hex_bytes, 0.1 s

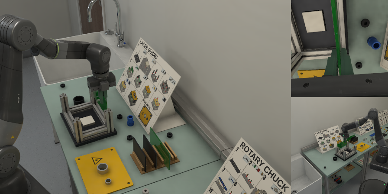R -193 895 1273, 0 100 0, 90 0 44, 5. Base. Camera 1923, -1 57 82, 100 1 0

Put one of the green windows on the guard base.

7FE801866800800800FFF800800800
